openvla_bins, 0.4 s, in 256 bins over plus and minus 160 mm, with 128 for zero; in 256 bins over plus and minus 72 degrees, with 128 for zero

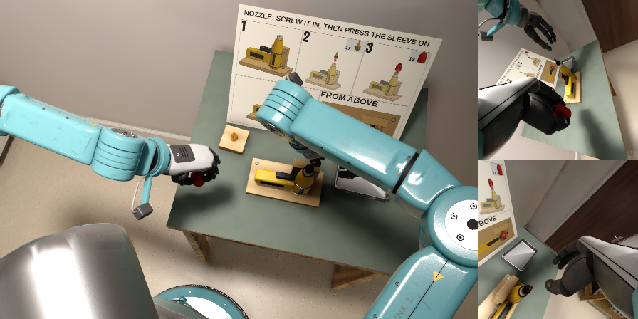R 172 12 796, 0 36 93, 96 26 -10, 34, tips 15 22 124, 24 71 125, 7 71 125. L -82 34 835, 0 36 93, -92 38 -14, 19, tips 15 -29 124, 24 -64 126, 6 -63 125. Base. Camera 975, 0 -36 -93

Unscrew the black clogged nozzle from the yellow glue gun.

110 131 170 128 136 150 91 128 128 128 128 128 128 128 128 128 105 132 130 128 130 130 12 128 128 128 128 128 128 128 128 128 128 128 128
